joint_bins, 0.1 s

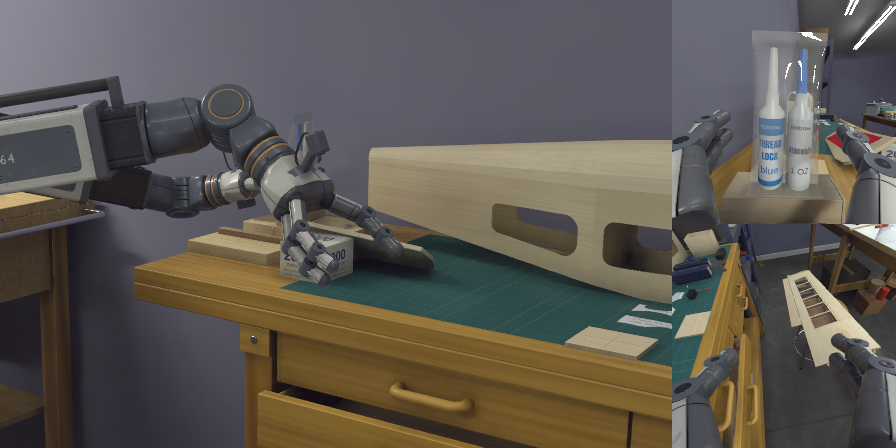R joints 9 100 29 -40 -60 143, 614 -396 128, 52 -64 -56, -79 -61 -4, 102, tips 0 -60 145, 12 59 147, -12 58 147. L joints 33 73 102 113 -73 -24, 667 310 105, 80 -54 27, -55 -83 -1, 116, tips 0 68 146, 12 -66 147, -12 -65 147. Torso joints 564. Camera 342 -1591 428, 20 96 -21, 98 -20 2

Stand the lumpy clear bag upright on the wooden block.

128 128 128 128 128 128 207 128 128 128 128 128 128 128 128 128 130 128 126 127 126 129 235 128 128 128 128 128 128 128 128 128 128
